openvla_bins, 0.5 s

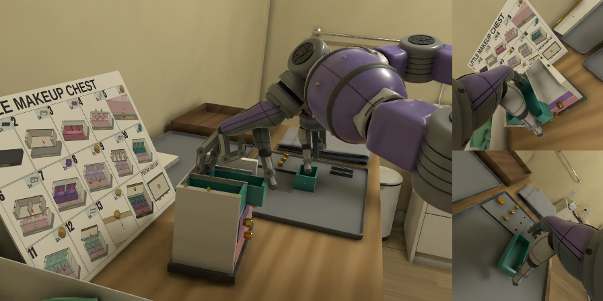R 208 26 1112, 8 96 26, 26 -28 92, 96, tips 15 -12 123, 24 106 124, 6 106 126, -10 41 66. L 18 47 755, -12 99 11, 97 14 -18, 96, tips 14 14 122, 24 -104 125, 5 -104 126, -10 -43 56. Base. Camera 426, 9 -94 -32

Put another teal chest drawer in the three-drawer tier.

128 128 128 128 128 128 255 128 128 128 128 128 128 128 128 128 128 128 128 130 123 128 133 126 150 255 128 128 128 128 127 128 128 128 128 128 128 128 128 128 128
